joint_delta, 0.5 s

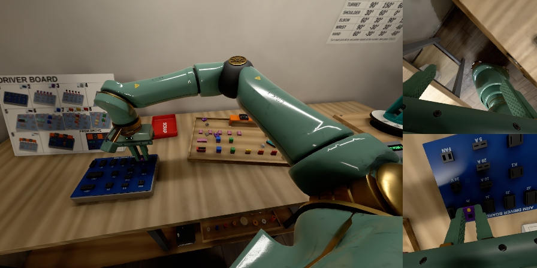R joints 116 20 -104 88 -107 97 -113, 544 -77 60, 0 0 -100, 53 85 0, 17. L joints 146 64 -108 103 164 -136 90, 452 359 236, 0 0 -100, 0 -100 0, 110. Torso joints 230. Base. Head -38 40. Camera 181 -52 414, 61 -47 -64, -61 -79 0

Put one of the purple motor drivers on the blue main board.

R498501499501499498501483 L501500500501500500501500 B500500500
